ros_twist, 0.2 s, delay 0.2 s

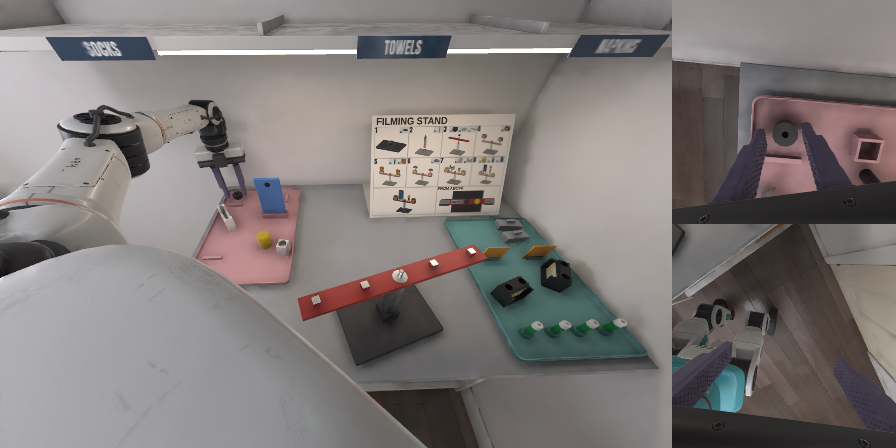R 281 -264 1108, -17 0 -99, 2 -100 0, 128. L 410 705 890, 0 0 -100, 81 -59 0, 45. Base. Head 38 45. Camera 134 50 1360, 56 44 -71, 62 -79 0

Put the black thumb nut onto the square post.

right_twist: {linear: {x: 0.000, y: 0.000, z: 0.000}, angular: {x: 0.00, y: 0.00, z: 0.00}}
right_gripper: {position: 0.128}
left_twist: {linear: {x: 0.001, y: -0.001, z: -0.011}, angular: {x: 0.00, y: 0.00, z: 0.00}}
left_gripper: {position: 0.045}
cmd_vel: {linear: {x: 0.000, y: 0.000}, angular: {z: 0.00}}
head: {pan: 0.00, tilt: 0.00}
